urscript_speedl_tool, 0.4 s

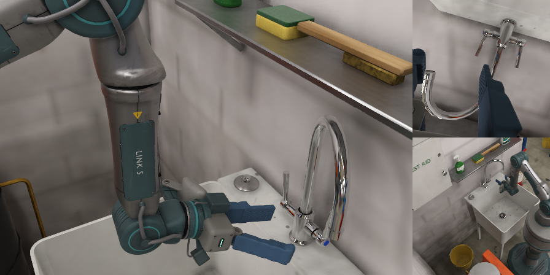R 113 552 586, 90 26 35, -36 0 93, 90. Camera 1576, 0 54 84, 100 0 0

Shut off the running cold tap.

halt
